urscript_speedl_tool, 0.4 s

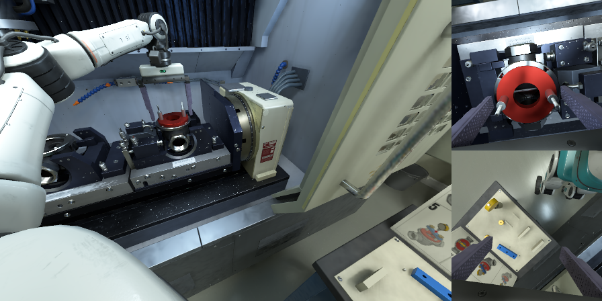R 368 122 -31, 0 100 0, -85 0 52, 128. L -206 233 549, 0 100 1, -93 0 -37, 128. Base. Camera 1389, 0 60 80, 100 0 0

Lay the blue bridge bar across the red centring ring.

speedl(in_tool([0.000, 0.000, 0.000, 0.00, 0.00, 0.00]), a=5) # right
rq_move(0) # right
speedl(in_tool([0.017, -0.003, -0.109, 0.00, 0.00, 0.00]), a=5) # left
rq_move(0) # left
set_base([0.000, 0.000, 0.000])
